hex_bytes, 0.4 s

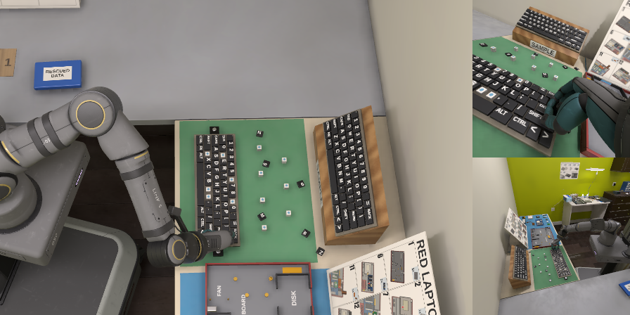R 10 1426 485, 0 90 44, 100 0 0, 0, tips 15 32 90, 16 43 92, 5 37 62. Base. Camera 1443, 3 90 43, 100 -4 0

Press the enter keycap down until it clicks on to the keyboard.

7DF7F884C800800800FFF80483F7E18127C17DA8017FF7F1800800800
